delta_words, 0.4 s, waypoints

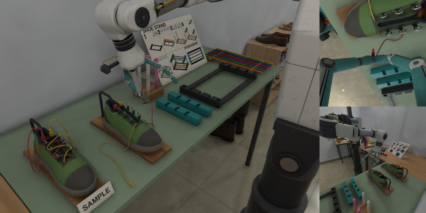R -38 436 716, 27 95 15, 0 -15 99, 70, tips 0 -4 199, 4 4 198, -99 57 192. Camera 1419, 0 54 84, 100 -1 0

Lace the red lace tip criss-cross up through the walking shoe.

R left 8 down 23 near 1 tipaway 2 tipright 3 close 4t500505499i494493497m500500500
